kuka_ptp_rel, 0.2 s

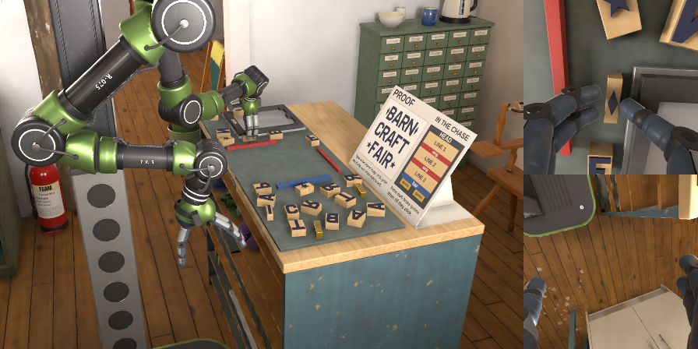R joints 10 -58 142 -1 -107 -3, 108 -226 96, 27 -3 -96, 96 -11 27, 126, tips 0 -75 146, 12 74 147, -12 74 147. L joints 34 5 91 -33 -73 -122, 423 523 39, 0 0 -100, 2 100 0, 18, tips 0 18 145, 12 -18 147, -12 -18 147. Torso joints 755. Base. Camera -111 -1318 876, 27 84 -47, 95 -30 -1

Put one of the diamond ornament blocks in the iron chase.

L: PTP_REL {A1 -0.36, A2 -0.24, A3 0.25, A4 -0.13, A5 -0.20, A6 0.31}
L: GRIP(19.9)
